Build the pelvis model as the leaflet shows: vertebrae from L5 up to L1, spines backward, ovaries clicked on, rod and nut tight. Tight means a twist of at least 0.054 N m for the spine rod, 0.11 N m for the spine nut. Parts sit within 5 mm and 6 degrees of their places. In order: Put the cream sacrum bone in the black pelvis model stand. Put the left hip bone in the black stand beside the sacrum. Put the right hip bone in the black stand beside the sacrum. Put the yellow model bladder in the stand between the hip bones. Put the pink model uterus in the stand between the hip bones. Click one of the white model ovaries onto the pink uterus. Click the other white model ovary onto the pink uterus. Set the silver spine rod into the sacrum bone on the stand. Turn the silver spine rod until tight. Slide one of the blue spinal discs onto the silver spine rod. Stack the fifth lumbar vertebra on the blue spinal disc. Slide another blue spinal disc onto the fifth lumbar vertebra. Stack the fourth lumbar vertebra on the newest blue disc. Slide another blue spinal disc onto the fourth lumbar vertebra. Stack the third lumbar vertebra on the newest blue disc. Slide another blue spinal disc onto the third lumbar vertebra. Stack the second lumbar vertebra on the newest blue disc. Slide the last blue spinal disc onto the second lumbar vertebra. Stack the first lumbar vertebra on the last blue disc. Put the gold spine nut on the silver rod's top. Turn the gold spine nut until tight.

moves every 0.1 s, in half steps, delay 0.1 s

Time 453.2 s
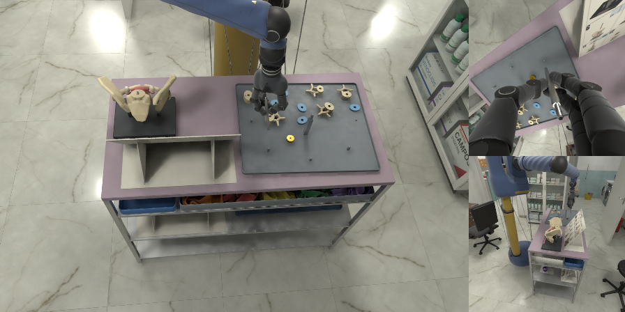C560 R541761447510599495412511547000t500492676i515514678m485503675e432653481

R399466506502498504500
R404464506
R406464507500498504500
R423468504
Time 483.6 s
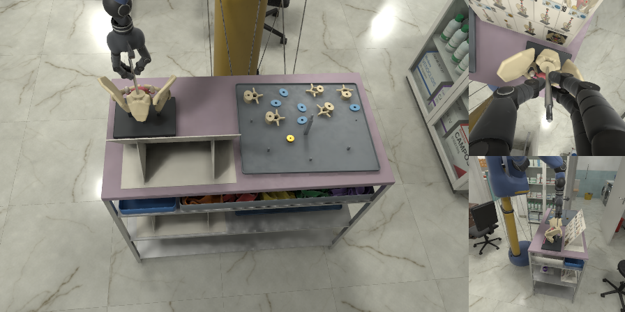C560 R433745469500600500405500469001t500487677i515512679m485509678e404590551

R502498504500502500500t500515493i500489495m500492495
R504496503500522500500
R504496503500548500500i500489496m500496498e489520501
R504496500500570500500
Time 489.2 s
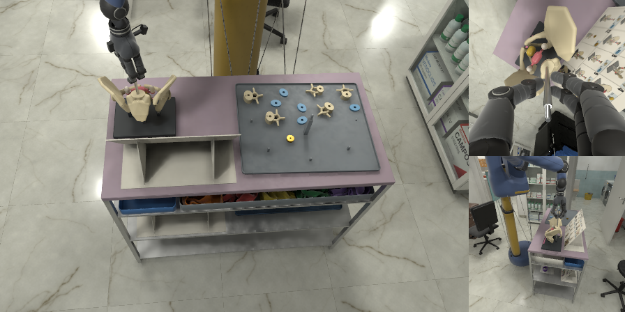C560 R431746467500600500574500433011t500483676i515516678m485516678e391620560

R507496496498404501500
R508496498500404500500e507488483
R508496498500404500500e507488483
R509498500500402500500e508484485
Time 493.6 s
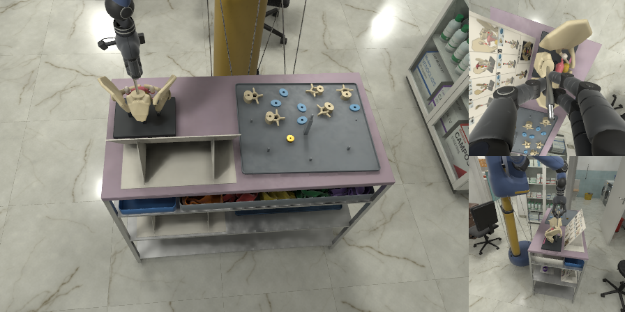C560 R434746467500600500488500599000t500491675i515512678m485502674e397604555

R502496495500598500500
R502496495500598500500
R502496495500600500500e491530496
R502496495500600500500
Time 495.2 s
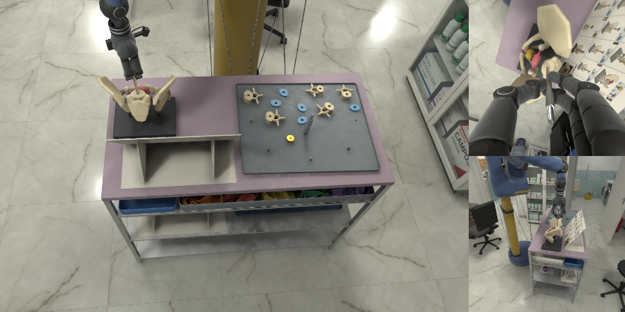C560 R431746469500600500530500405000t500490675i515509678m485501674e390624562

R501496502500594500500t500518491i500485493
R499496503500584500500e504484495
R500496504500572500500
R499496503499544503500
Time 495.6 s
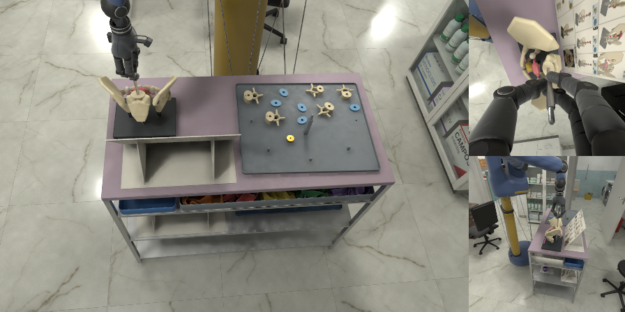C560 R432746469501600500469500405000t500491675i515508677m485502674e390623562

R496496502499516503500i500486493m500492496
R496496502500504500500
hold
hold
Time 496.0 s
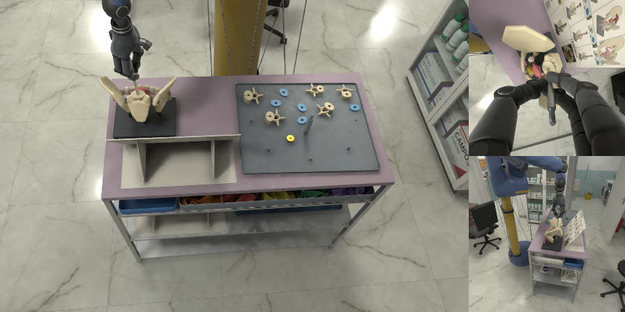C560 R433746469501600500462500408000t500491675i515507677m485502674e390623562

hold
Rt500512494i500492496m500497499
Rt500498499i500504499m500510502
Rt500486501i500514501m500516503
Rt500484502i500516502m500516503
R495496503t500485502i500517502m500515502
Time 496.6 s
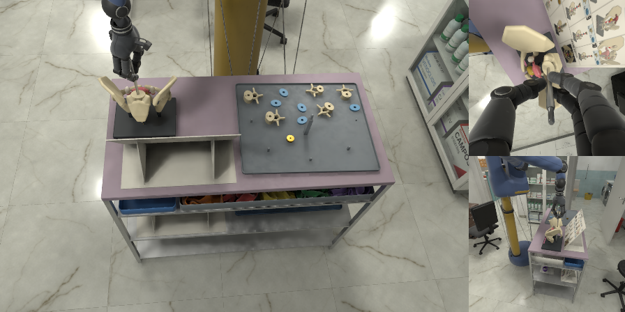C560 R432746469500600500462500408013t500481676i515517678m485515677e389623562

Rt500494501i500509501
R504496503i500502500
Re502494492
R493494504e506476494
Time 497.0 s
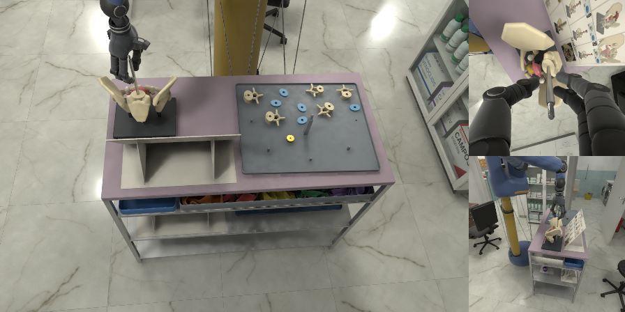C560 R431746469500600500462500408027t500474677i515525678m485523678e390622563

R480490509e510458502
R462476518i500499500e509456518
R448460525
R456460523
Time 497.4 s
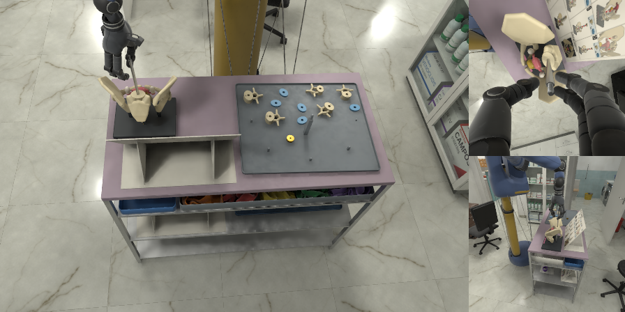C560 R425742471500600500462500408027t500474677i515524678m485524678e391615565

R473470517
R489484506
hold
R504498498
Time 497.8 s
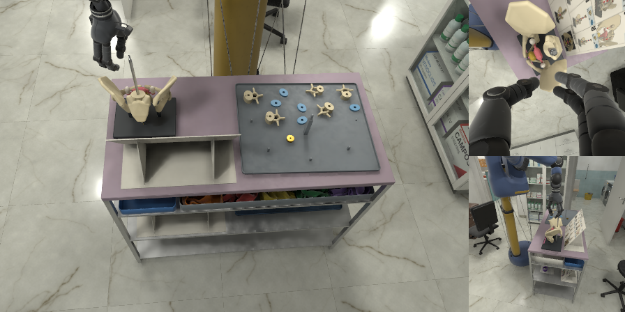C560 R420737474501600500462500408027t500474677i515524678m485524678e391611572

hold
hold
Rt500494502i500507502m500507502
Rt500479505i500525505m500526506
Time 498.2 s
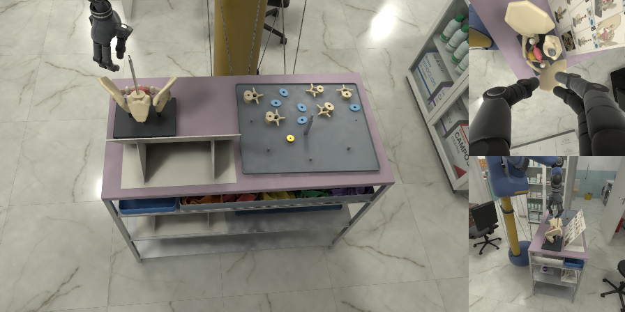C560 R420737474500600500462500408029t500474677i515525679m485525678e391611572

Rt500452505i500549504m500546505
Rt500443499i500553499m500550500
Rt500456494i500538495m500542494
Rt500478494i500523494m500525494
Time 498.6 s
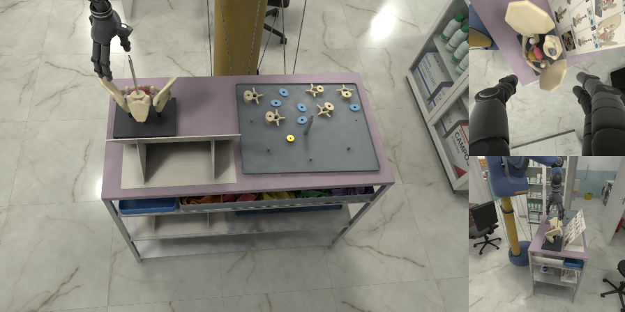C560 R419737474500600500462500408129t500422682i515575683m485573683e391611572

Rt500490496
hold
R503496501t500501499i500498499m500499499
R504486500500498500500t500511500i500489500m500490500
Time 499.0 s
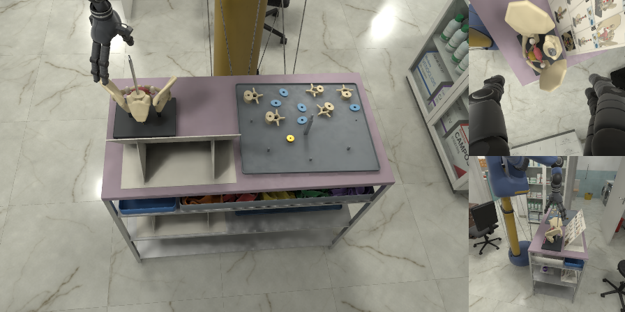C560 R420737474500600500462500408152t500408676i515589678m485589678e391611572

R505472497500496500500t500513500i500488500m500489500
R514452493497490499500t500512500i500488500m500489500
R527434488497484499500t500509500i500489500m500490500e511470494
R545438478497480499500t500507500i500489500m500490500e521448475
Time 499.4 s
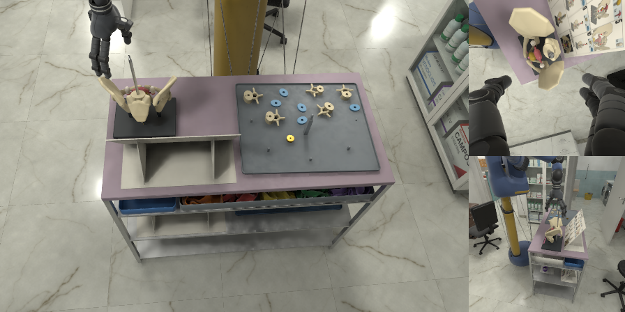C560 R421730473501600499467499406131t500422677i515575678m485577679e392609573

R566456467496476497500t500505500i500488500m500490500e519462458
R582474459495474498500t500506500i500488500m500490500
R595492457495472498500t500507500i500488500m500490500
R603510459495472498500t500508500i500488500m500489500
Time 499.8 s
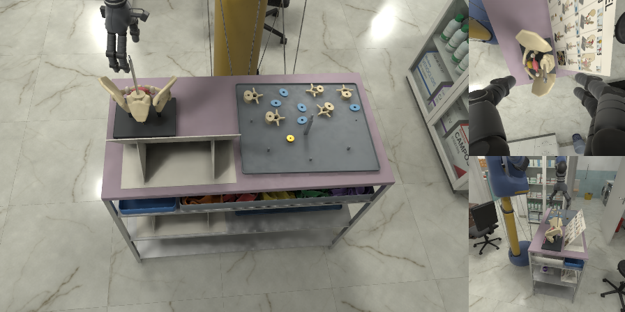C560 R438722465502600495487496401107t500431677i515559678m485563679e396601564

R605522463494472497500t500508500i500488500m500489500
R605530467494470497500t500509499i500488495m500489499
R602534475493470499500t500509499i500488489m500489497e505542427
R603540481493472499500t500509500i500487483m500488492e506546426
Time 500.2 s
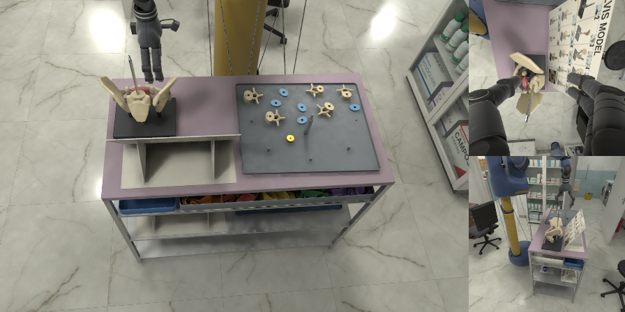C560 R461729457505600492509492401082t500442676i515543673m485549677e397608548

R600544483493472499500t500509500i500490487m500487486e509544427
R601548485492470498500t500511495i500496493m500488485
R604550488492470498500t500512490i500498498m500496493
R607550493491470500500t500512486m500497495
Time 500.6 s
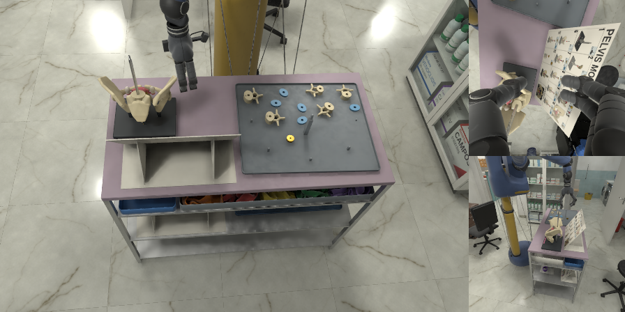C560 R482740454508599488531487406056t500455672i515533661m485534662e400617532

R607552497491468500500t500511489i500498499m500501499
R605554501491468500500t500508499i500495498m500496497
R597554503491468500500t500499501i500500499m500499499
R595554509489466501500t500500496i500501500
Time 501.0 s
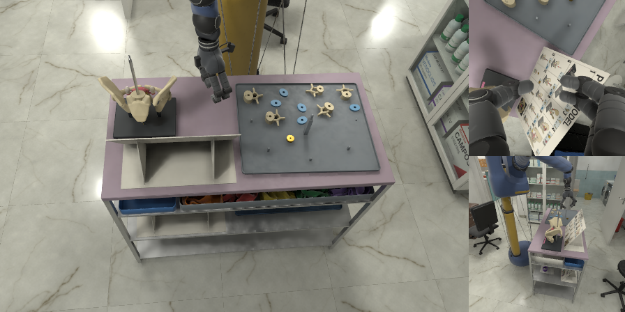C560 R502750453510598485550482415043t500466664i515530659m485533660e405626518

R593550514489466501500t500500496i500501501m500499500
R594550523489466501500t500504498i500497499m500496499
R594552527489466501500t500500499i500500501m500500501
R591552531489466501500t500502498i500498500m500498500
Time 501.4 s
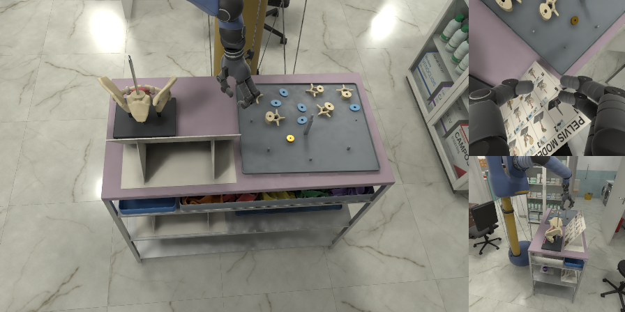C560 R522762456513597481570477432041t500467660i515530659m485530659e413638502

R590552534488464504500t500499499i500502501m500502501
R588550535488464504500m500502500
R589550539488464504500t500499500
R586550543487464505500
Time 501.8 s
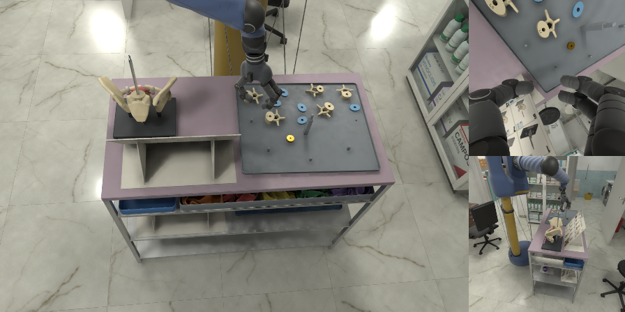C560 R542774463516596477586475455043t500466659i515531660m485532660e424654489

R580548544487466505500i500501500
R574546547487466505500e552562461
R574546549487466505500
R575546553487466505500
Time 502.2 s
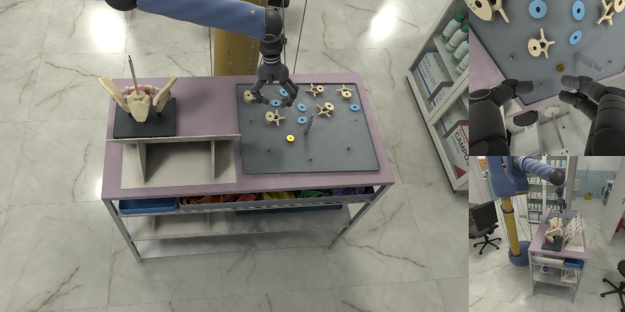C560 R559785472519594473595475482044t500466659i515532660m485533660e438670478

R570544556487466505500
R566540556485466506500
R562538558486466507500
R560538559486466507500e557564483
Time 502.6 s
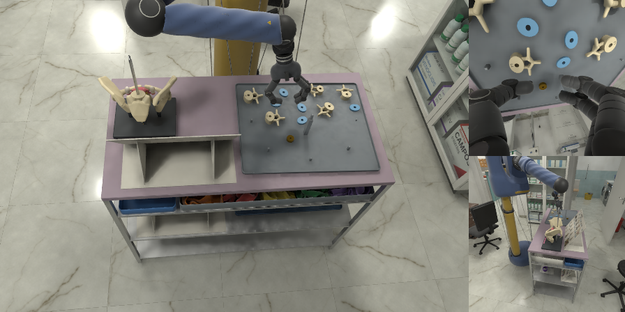C560 R573795483523592469597479509044t500466659i515533660m485533660e452687472

R559538557486466507500
R554534551486468507500
R543530547486470507500
R530524540487476505500
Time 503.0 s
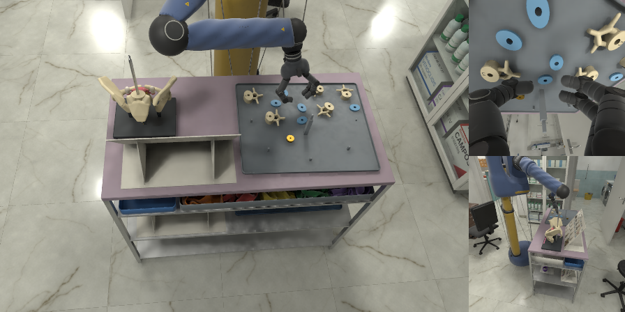C560 R586805495526590465592488537044t500466659i515533660m485533660e469705469

R519516526490482503500
R511506512495490503500
R506500506498496501500
hold
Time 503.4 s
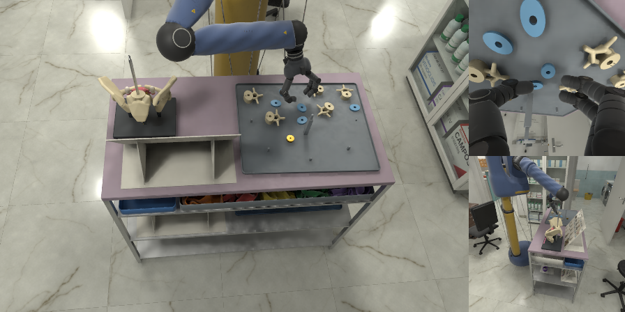C560 R589807498528589463588492546044t500466659i515533660m485533660e471709470

hold
hold
R504508500500502500500
R510524497
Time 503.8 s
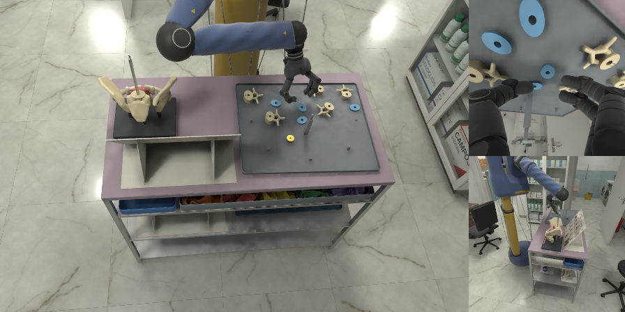C560 R589808498528589463588491546044t500466659i515533660m485533660e471709470

R516538492500502500500
R518544486500502500500e494508506
R513538486e493502504
R510524490
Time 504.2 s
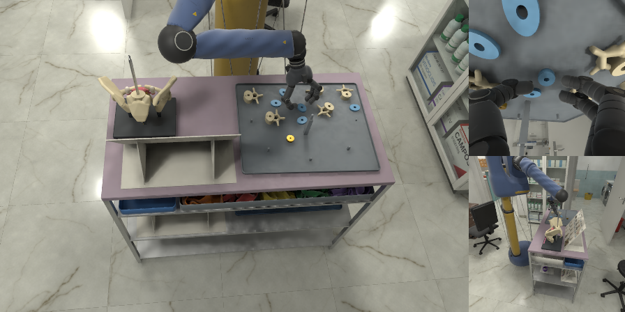C560 R592818494526589463589492544044t500466659i515533660m485533660e472713471

R505508497
hold
hold
Rt500505500i500496500m500496500
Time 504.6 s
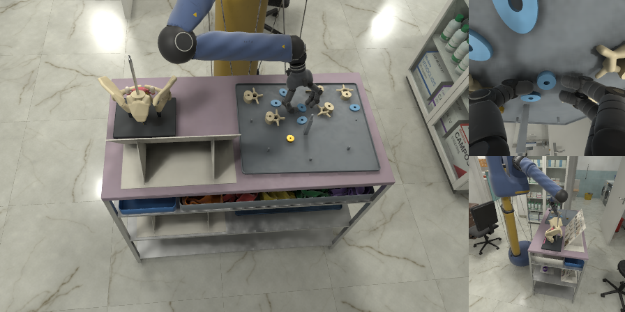C560 R593819494527589463589492544044t500466659i515533660m485533660e472713471

Rt500513500i500488500m500488500
Ri500488500m500488500
Rt500500499i500500499m500500499
Rt500500498i500500499m500501499
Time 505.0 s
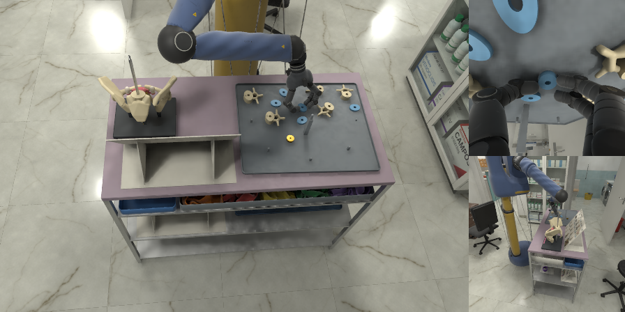C560 R593819494527589463589491544027t500475659i515525661m485523660e471713471

Rt500502497i500498498m500500499
Rt500505498i500496499m500496499
Ri500496499
Rt500504499i500495499m500497499
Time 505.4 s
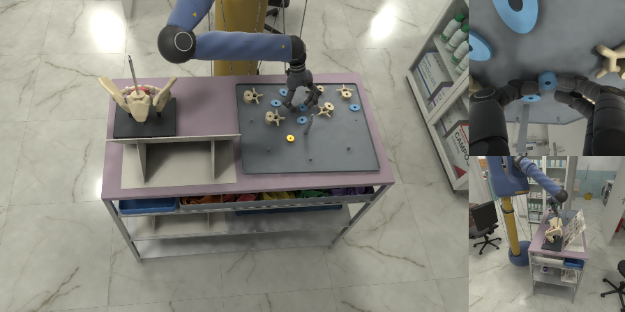C560 R593819494527589463589491544026t500475657i515525660m485523659e471713471

hold
Rt500504499
Ri500494498m500499500
Rt500505498m500499500
R500498504
R499498507i500493498m500499500
hold
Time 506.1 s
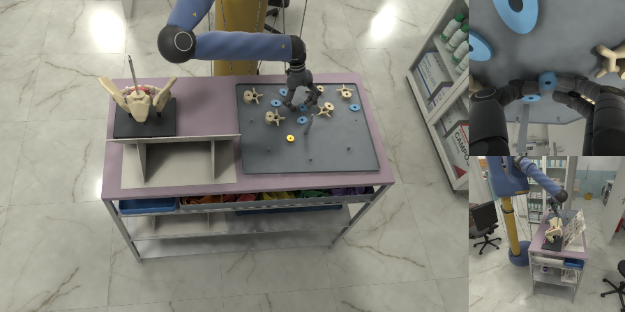C560 R593819494527589463589491544024t500476658i515526660m485520658e471713471

hold
hold
R501490502
R503480501
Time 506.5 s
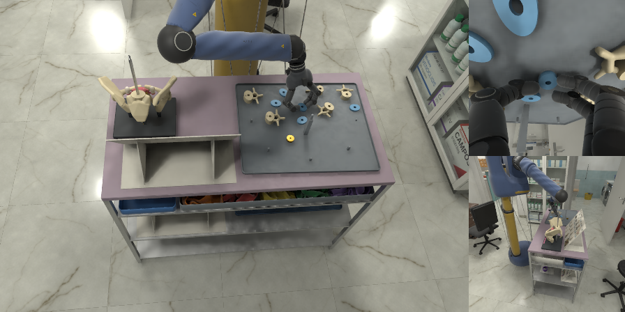C560 R592819494527589463589491544024t500476658i515525660m485520658e471713471

R503466501
R502460504
R500466504
R502474504
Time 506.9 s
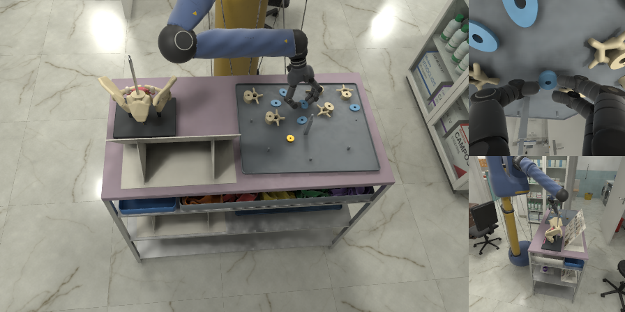C560 R593812494527589463589491545024t500476658i515526661m485520658e473711470

R501484502
hold
hold
R502496504
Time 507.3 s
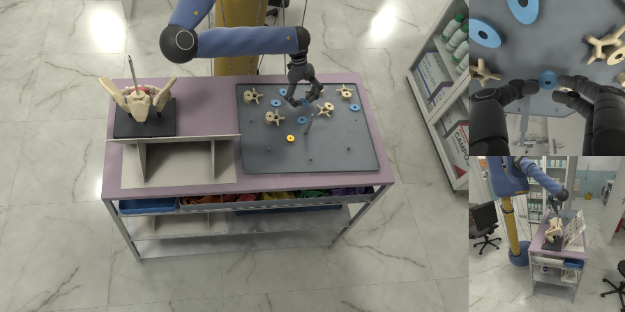C560 R593811494527589463589491544024t500476658i515526661m485520658e473711470

hold
hold
R496492500500498500500
R486486496501494502500
